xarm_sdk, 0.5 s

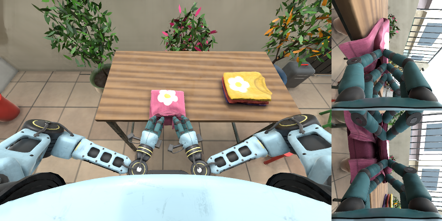R 370 -59 47, 95 31 -10, 10 0 99, 0, tips 19 -3 131, 19 6 133, -19 2 130, -19 -13 130. L 371 34 47, 95 -31 -10, 10 0 99, 0, tips 19 -1 129, 19 -16 129, -19 -5 132, -19 5 132. Base. Head 0 60. Camera 119 0 569, 49 0 -87, 0 -100 0
right.set_servo_cartesian([370.1, -59.0, 47.3, 95.6, -1.7, 107.8])
right.set_gripper_position(0)
right.move_thumb(18.9, -3.0, 131.4)
right.move_index(18.6, 6.2, 133.1)
right.move_middle(-18.6, 2.0, 130.4)
right.move_ring(-18.6, -12.8, 129.9)
left.set_servo_cartesian([371.1, 33.9, 47.2, 95.7, 1.8, 72.3])
left.set_gripper_position(0)
left.move_thumb(18.5, -1.0, 129.2)
left.move_index(18.6, -15.8, 129.2)
left.move_middle(-18.6, -4.9, 132.1)
left.move_ring(-18.6, 4.7, 131.9)
base.move(0.0, 0.0, 0.0)
head.move(0.1, 60.2)

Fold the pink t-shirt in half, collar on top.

right.set_servo_cartesian([361.7, -61.0, 40.5, 92.4, -0.7, 108.3])
right.set_gripper_position(4)
right.move_thumb(18.9, 20.6, 116.3)
right.move_index(18.6, -31.0, 106.3)
right.move_middle(-18.6, -26.8, 108.9)
right.move_ring(-18.6, 17.0, 112.1)
left.set_servo_cartesian([361.8, 32.8, 39.9, 91.9, 0.5, 71.7])
left.move_thumb(18.5, -18.5, 117.8)
left.move_index(18.6, 12.3, 114.5)
left.move_middle(-18.6, 29.2, 107.6)
left.move_ring(-18.6, -29.2, 107.4)
base.move(-0.1, 0.0, 0.0)
head.move(0.0, 60.2)
